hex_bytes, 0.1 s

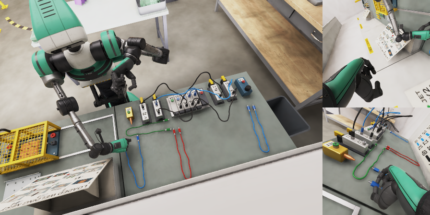R -325 958 248, -6 97 25, 97 0 23, 2, tips 18 35 106, 18 58 108, 7 44 63, -10 43 56, -22 41 51. L -193 522 342, 30 26 -92, 95 0 31, 11, tips 17 -28 106, 17 -66 108, 6 -43 74, -10 -40 65, -21 -40 59. Base. Camera 992, -8 89 45, 100 9 0

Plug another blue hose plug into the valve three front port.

8017F87FC800800800FFF8008008008008008008008008008008008008008008008107ED80B80E834800E0A800800800800800800800800800800800800800800800800800800
